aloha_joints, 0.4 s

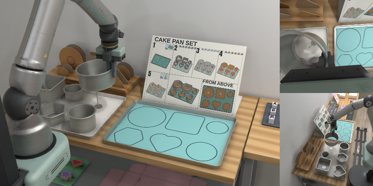R joints 20 25 13 110 -8 46 -3, 511 -80 1021, 0 0 -100, 0 -100 0, 8. Torso joints 587. Base. Camera -776 -733 1736, 81 33 -49, 36 -93 -3
[0.353, 0.437, 0.229, 1.911, -0.137, 0.803, -0.049, 0.07, 0.587, 0.000, 0.000, 0.000]

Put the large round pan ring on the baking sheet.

[0.516, 0.459, 0.239, 1.826, -0.137, 0.871, -0.210, 0.00, 0.587, 0.000, 0.000, 0.000]
